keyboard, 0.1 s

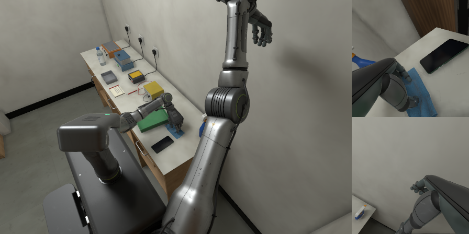R 258 411 731, 0 100 0, 83 0 56, 114, tips 18 -13 147, 25 124 148, 5 125 149, -15 125 145, -33 123 122. L -46 1170 931, 0 100 -1, -60 0 80, 27, tips 18 -24 148, 18 -87 149, 8 -52 88, -12 -48 78, -25 -47 71. Camera 2038, -2 74 67, 100 3 0

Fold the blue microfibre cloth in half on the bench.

L> x6 thumb 0 -1 0 index 0 2 0
